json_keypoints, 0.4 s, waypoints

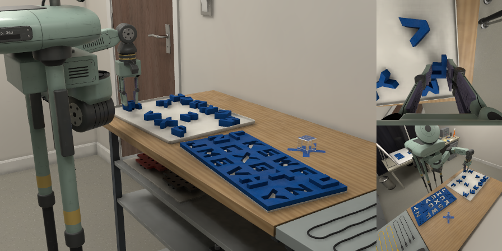R 490 307 67, 0 0 -100, -99 10 0, 31. Base. Camera -225 -1324 517, 49 82 -30, 86 -52 -2
{"arm": {"points": [490.0, 307.5, 186.6, 515.6, 304.8, 66.6, 464.5, 309.9, 66.6]}, "base": [0.0, 0.0, 0.000]}

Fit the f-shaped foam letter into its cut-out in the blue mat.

{"arm": {"points": [513.9, 151.8, 198.7, 539.9, 141.7, 79.3, 494.2, 162.1, 78.1]}}
